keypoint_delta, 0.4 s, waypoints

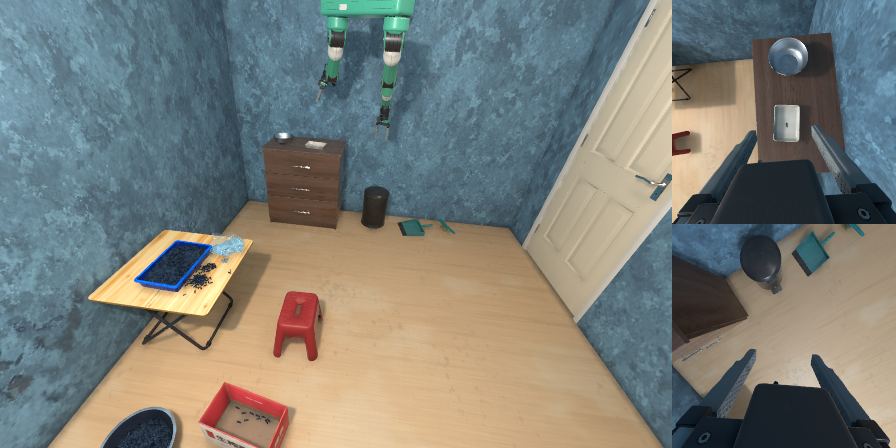R 371 601 2123, 0 100 0, 74 0 -67, 80. L -126 408 2456, -34 94 4, 11 0 99, 80. Base. Camera 1587, 3 55 84, 100 -5 0

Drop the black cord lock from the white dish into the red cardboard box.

R499600497501499503501501503 L500605500500501500500501500 B500500500
